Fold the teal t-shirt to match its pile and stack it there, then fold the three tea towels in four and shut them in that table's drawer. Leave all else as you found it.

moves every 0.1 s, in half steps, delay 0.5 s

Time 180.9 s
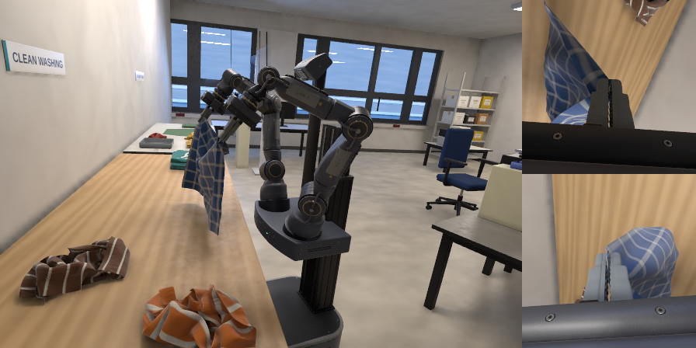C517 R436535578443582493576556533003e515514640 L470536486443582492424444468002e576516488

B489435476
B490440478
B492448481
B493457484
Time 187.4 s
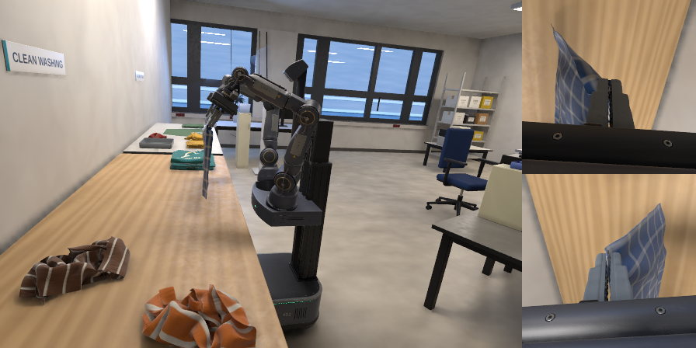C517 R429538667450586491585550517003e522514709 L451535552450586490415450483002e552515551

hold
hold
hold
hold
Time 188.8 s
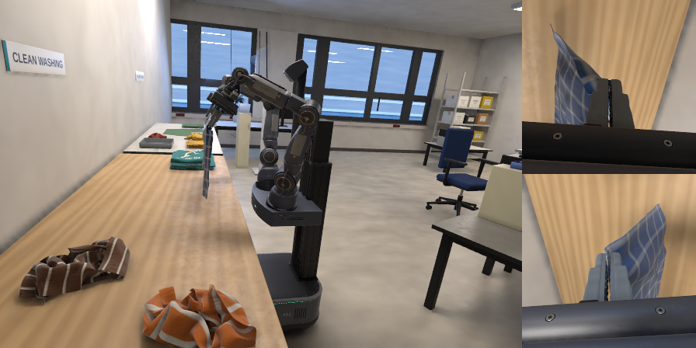C517 R429539667451587490585550517003e522514709 L451535552450586490415450483002e552515551

R447544491499500503500 L447548491498500504500
R449544490499500506500 L449548490498500504500
R450546492 L450550489
R450548492 L446550487500500504500
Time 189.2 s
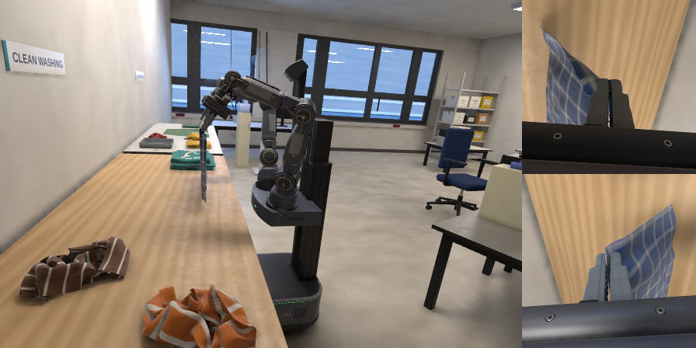C517 R420544666451587490585550517003e515514708 L443540550451587490415450483002e546514553

R450548492499500503500 L446548487499500506500
R449546490499500506500 L449550487499500506500
R449548490499500506500 L448550488499500506500
R450548489499500506500 L449548487
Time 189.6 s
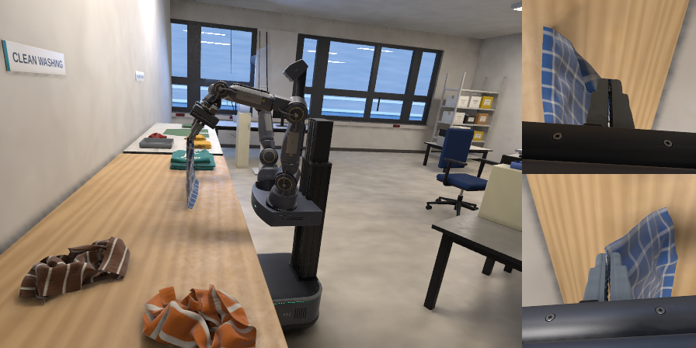C517 R408553664449586490584552517003e505515708 L431551547450586490416449483002e538513555

R448550488499500506500 L448548488499500506500
R449548490499500506500 L449548490499500506500
R449546490499500506500 L447546491499500506500
R449544490499500506500 L444546491499500506500
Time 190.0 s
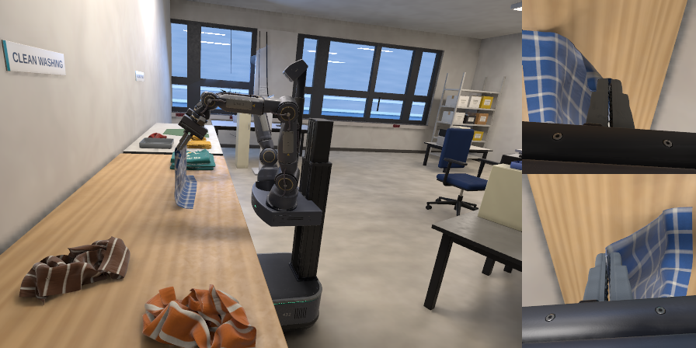C517 R397564662448585490583553517003e496517707 L419562544447584489417446483002e529513556

R447544491499500506500 L443546489499500506500
R446544489499502506500 L443542489499500506500
R446540489499502506500 L445538488497500507500
R446536489498500508500 L440538488498500508500
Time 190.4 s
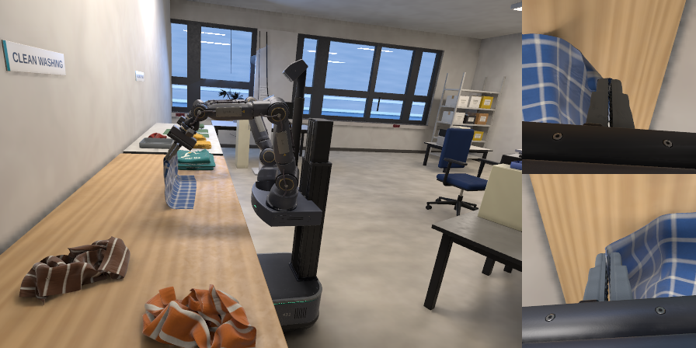C517 R386574660445583489581556517003e486521706 L408572542445583489419444483002e518515557

R441534490499500510500 L436538486498500508500
R440532491499500510500 L435534484498500508500
R439532489498500508500 L436530486498500508500
R439530489498500508500e449546487 L438530488499500510500
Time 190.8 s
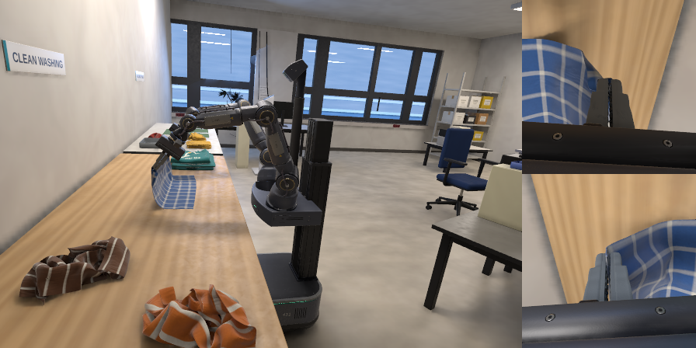C517 R374584658442581488579559516003e476526703 L396582540442581488421441484002e506520557

R451522491498500508500e459538488 L451522491498500508500
R468512494 L469514492
R489502498 L488504496499500503500
R497500499 L497500499499500503500
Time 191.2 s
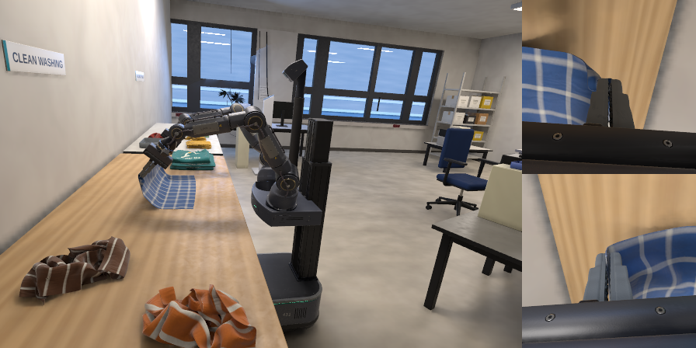C517 R362592655438578488576563515003e466532700 L383590537439578488424437484002e495527557

hold
hold
hold
hold
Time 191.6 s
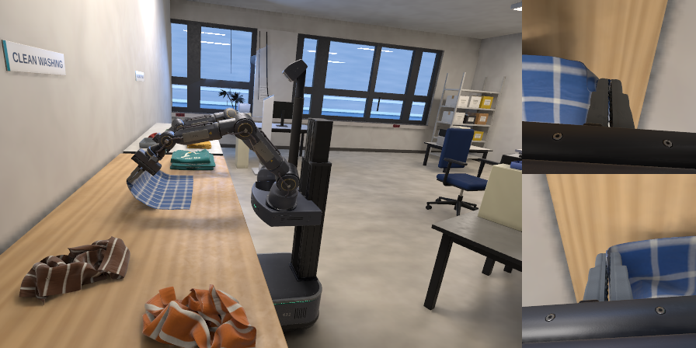C517 R351597653435575487573567515003e458539697 L372595535435575487427434485002e486534556

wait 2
R514500503 L515498502501500497500
R529500505501500497500 L531498504
R543502508501500494500 L546498509501500494500
R550504508500500493500 L556500509501500494500e531472508
R553508509500500493500 L559504510502500492500e533472507
R553508509502500492500 L560506509502500492500
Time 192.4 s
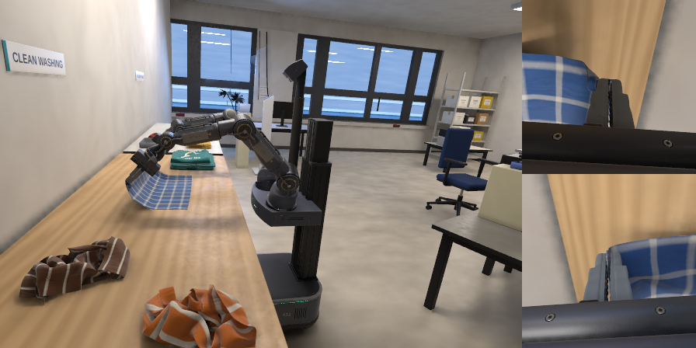C517 R351597653435574487573567515003e458540697 L371595535434574487427433485002e486534556

R555512508502500492500 L560510509501500490500
R553516509501500490500 L558514508501500490500
R553520509501500490500 L557520511501500490500
R550522508502500489500 L557522511502500492500
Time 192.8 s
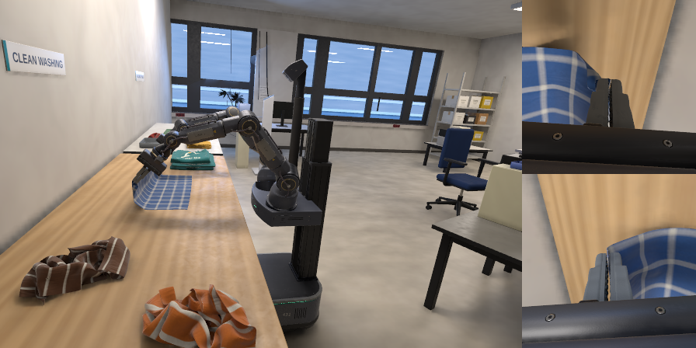C517 R358598654437577487575564515003e462536699 L379596536437576487425435485002e491529556

R550526508504500491500 L557526511504500491500
R550528511502500489500 L556528509502500489500
R547526510502500489500 L553530509501500487500
R544526510502500489500 L552532507502500489500
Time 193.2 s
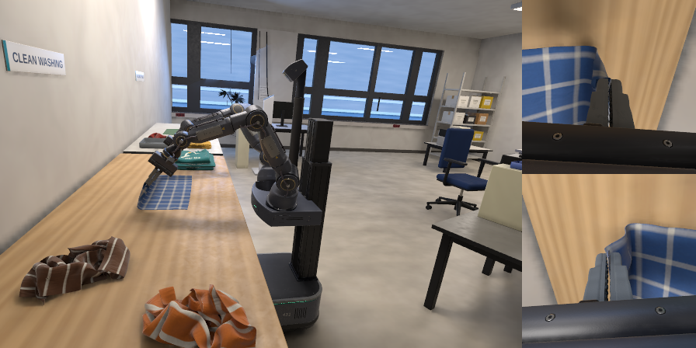C517 R369601656441580488579560516003e468531702 L391598538442580488421440484002e499524557

R541528509502500489500 L549536507502500489500
R540530510501500487500 L546538506502500489500
R530524509501500490500 L534530505501500490500
R523516507501500494500 L524522504500500493500
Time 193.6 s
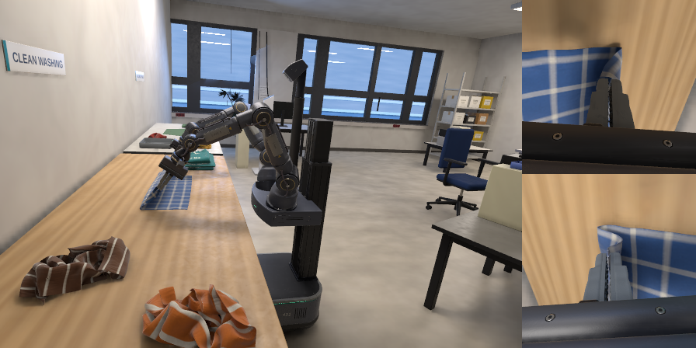C517 R379606658447584490583554517003e472529704 L403603540447584490417446483002e504521557

R511506502501500497500 L513510501
hold
L502498499
hold
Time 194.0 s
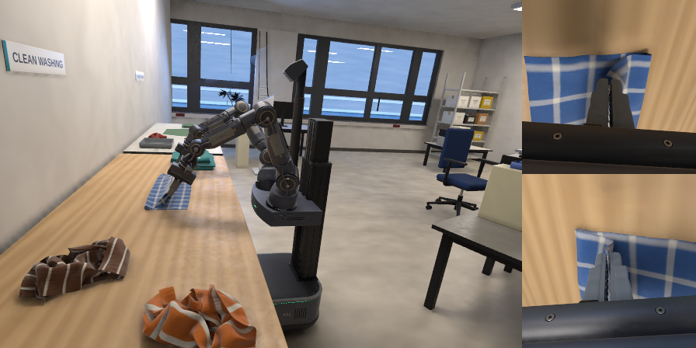C517 R387612660454588491587547518003e474528705 L412611542454588491414453482002e507520556

hold
R508502502 L506502501
R513504501 L510506501
R519508504 L515510502
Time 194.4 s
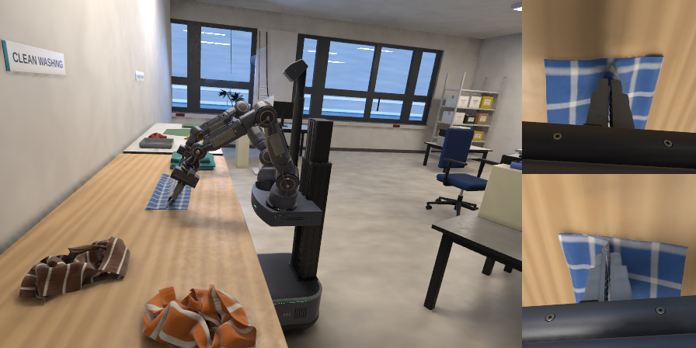C517 R390615661457590491588544518003e474528705 L415614542457590491412456482002e507520556

R522512505 L518512503
R525514505 L519516504
R525516505 L519518504
R522518505 L517520504
R519520504 L514522503
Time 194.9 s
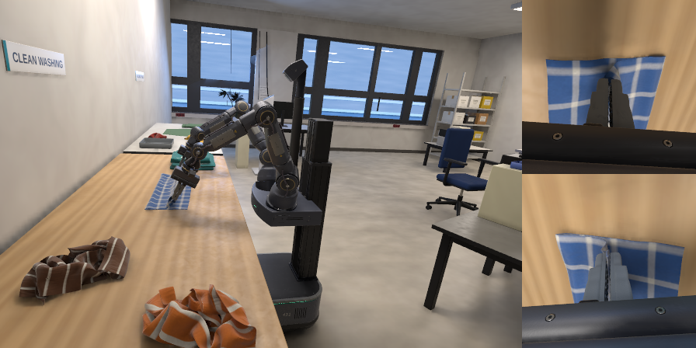C517 R391615661457590491588544518003e475527705 L416615543457590491412456482002e507520556

R517518504 L513520501
R511512502 L507512500
R506508501 L504506500
hold
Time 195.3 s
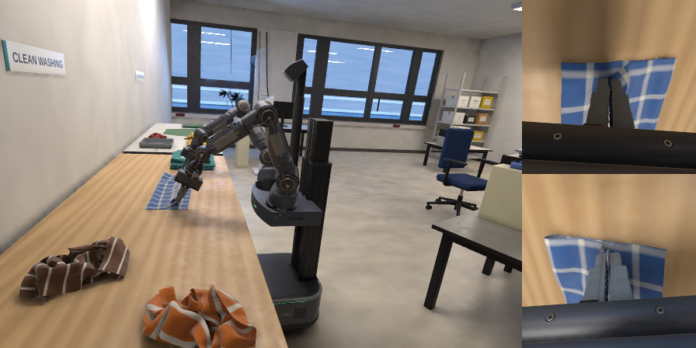C517 R396618662457590491588544518003e477526706 L420618543457590491412456482002e508519556

R501500502
hold
L503500501
R503498501500500500515 L503500501500500500515
